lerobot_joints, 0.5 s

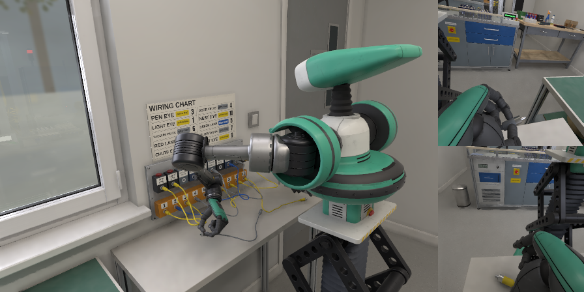R joints 85 44 -117 82 -73 101 68, 341 -318 62, -19 -49 -85, -94 35 0, 71, tips 15 -12 123, 15 104 124, 6 44 74, -10 40 66, -21 39 60. L joints 98 41 -131 99 -76 106 75, 306 332 116, -6 71 -70, 100 8 0, 2, tips 18 -34 106, 18 -57 108, 7 -45 63, -10 -43 56, -22 -42 51. Torso joints 322. Base. Camera -371 810 666, 74 -61 -27, -65 -76 -5
{"right_j1.pos": 84.6, "right_j2.pos": 43.6, "right_j3.pos": -116.5, "right_j4.pos": 82.0, "right_j5.pos": -72.8, "right_j6.pos": 100.9, "right_j7.pos": 68.0, "right_grip.pos": 74, "right_thumb_x.pos": 15.0, "right_thumb_y.pos": -11.9, "right_thumb_z.pos": 123.1, "right_index_x.pos": 15.2, "right_index_y.pos": 103.8, "right_index_z.pos": 124.3, "right_middle_x.pos": 5.9, "right_middle_y.pos": 43.6, "right_middle_z.pos": 74.1, "right_ring_x.pos": -9.8, "right_ring_y.pos": 40.4, "right_ring_z.pos": 65.9, "right_little_x.pos": -21.4, "right_little_y.pos": 39.2, "right_little_z.pos": 59.7, "left_j1.pos": 97.5, "left_j2.pos": 41.1, "left_j3.pos": -130.6, "left_j4.pos": 99.5, "left_j5.pos": -76.4, "left_j6.pos": 106.1, "left_j7.pos": 75.3, "left_grip.pos": 2, "left_thumb_x.pos": 18.0, "left_thumb_y.pos": -34.0, "left_thumb_z.pos": 106.1, "left_index_x.pos": 18.4, "left_index_y.pos": -56.8, "left_index_z.pos": 108.2, "left_middle_x.pos": 6.7, "left_middle_y.pos": -44.5, "left_middle_z.pos": 63.3, "left_ring_x.pos": -10.4, "left_ring_y.pos": -42.8, "left_ring_z.pos": 56.2, "left_little_x.pos": -21.8, "left_little_y.pos": -41.6, "left_little_z.pos": 51.0, "t1.pos": 322.0, "forward.pos": 0.0, "left.pos": 0.0, "turn_left.pos": 0.0}

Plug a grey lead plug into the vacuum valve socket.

{"right_j1.pos": 84.6, "right_j2.pos": 43.6, "right_j3.pos": -116.5, "right_j4.pos": 82.0, "right_j5.pos": -72.8, "right_j6.pos": 100.9, "right_j7.pos": 68.0, "right_grip.pos": 74, "right_thumb_x.pos": 15.0, "right_thumb_y.pos": -12.0, "right_thumb_z.pos": 123.4, "right_index_x.pos": 15.2, "right_index_y.pos": 105.8, "right_index_z.pos": 123.3, "right_middle_x.pos": 5.9, "right_middle_y.pos": 43.7, "right_middle_z.pos": 74.0, "right_ring_x.pos": -9.8, "right_ring_y.pos": 40.5, "right_ring_z.pos": 65.9, "right_little_x.pos": -21.2, "right_little_y.pos": 39.3, "right_little_z.pos": 59.7, "left_j1.pos": 98.8, "left_j2.pos": 45.3, "left_j3.pos": -132.0, "left_j4.pos": 100.4, "left_j5.pos": -79.3, "left_j6.pos": 105.9, "left_j7.pos": 71.9, "left_grip.pos": 0, "left_thumb_x.pos": 18.2, "left_thumb_y.pos": -36.9, "left_thumb_z.pos": 104.3, "left_index_x.pos": 18.6, "left_index_y.pos": -52.8, "left_index_z.pos": 106.0, "left_middle_x.pos": 6.7, "left_middle_y.pos": -44.5, "left_middle_z.pos": 63.4, "left_ring_x.pos": -10.4, "left_ring_y.pos": -42.9, "left_ring_z.pos": 55.8, "left_little_x.pos": -22.0, "left_little_y.pos": -41.7, "left_little_z.pos": 51.6, "t1.pos": 322.0, "forward.pos": 0.0, "left.pos": 0.0, "turn_left.pos": 0.0}
